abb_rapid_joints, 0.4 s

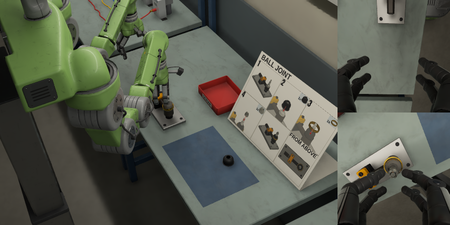R joints -51 21 37 48 129 136 -61, 408 214 116, 0 0 -100, -48 -88 1, 29, tips 19 -22 147, 18 23 146, -18 22 147, -18 -22 147. L joints 40 -10 76 51 69 -158 30, 413 471 180, 0 0 -100, -100 0 0, 90, tips 18 53 146, 18 -53 146, -18 -53 146, -18 53 146. Torso joints 805. Base. Camera -70 -1061 1260, 27 69 -67, 90 -43 -8
T_ROB_R: MoveAbsJ [-51.5,20.8,37.4,48.5,128.9,136.2,-61.2], vmax, fine, tool0;
T_ROB_R: g_MoveTo 29.0;
T_ROB_R: Set_thumb [18.9,-22.4,146.9];
T_ROB_R: Set_index [18.4,22.6,146.4];
T_ROB_R: Set_middle [-18.4,22.3,146.6];
T_ROB_R: Set_ring [-18.4,-22.1,146.5];
T_ROB_L: MoveAbsJ [39.5,-9.9,75.9,50.5,69.4,-158.5,29.6], vmax, fine, tool0;
T_ROB_L: g_MoveTo 89.5;
T_ROB_L: Set_thumb [18.4,52.6,146.3];
T_ROB_L: Set_index [18.4,-52.9,146.3];
T_ROB_L: Set_middle [-18.4,-52.9,146.3];
T_ROB_L: Set_ring [-18.4,52.9,146.3];
Set_torso [804.6];
Set_base [0.0,0.0,0.0];

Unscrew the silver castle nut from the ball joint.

T_ROB_R: MoveAbsJ [-51.2,26.4,28.8,52.0,128.3,136.8,-21.2], vmax, fine, tool0;
T_ROB_R: Set_index [18.4,23.1,146.5];
T_ROB_R: Set_middle [-18.4,22.4,146.6];
T_ROB_R: Set_ring [-18.4,-22.2,146.5];
T_ROB_L: MoveAbsJ [39.5,-9.9,75.9,50.5,69.4,-158.5,29.7], vmax, fine, tool0;
T_ROB_L: g_MoveTo 89.8;
T_ROB_L: Set_index [18.4,-53.2,146.3];
T_ROB_L: Set_middle [-18.4,-53.2,146.3];
T_ROB_L: Set_ring [-18.4,53.2,146.3];
Set_base [0.1,0.0,0.0];
